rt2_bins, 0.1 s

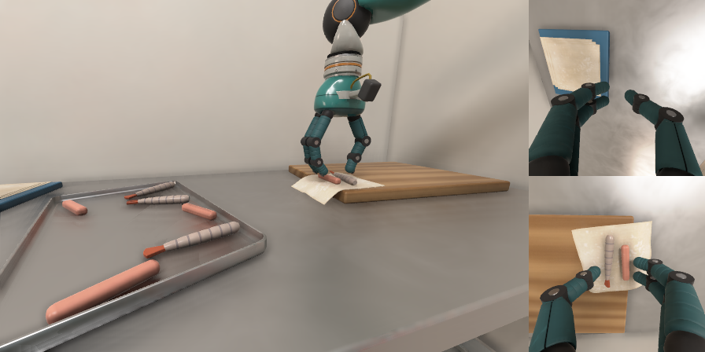R 500 -267 899, 0 1 -100, 4 100 0, 46, tips 0 -32 146, 12 31 146, -12 31 146. L 495 322 938, 24 0 -97, -97 1 -24, 21, tips 0 20 145, 12 -18 147, -12 -18 147. Base. Head -18 12. Camera 184 -29 959, 93 -30 -21, -31 -95 0

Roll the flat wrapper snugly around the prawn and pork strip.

0 128 128 126 128 128 128 162 128 128 128 128 128 128 128 128 128 128 128 128 128 128 128 213 128 128 128 128 128 128 128 128 128 128 128 128 128 128
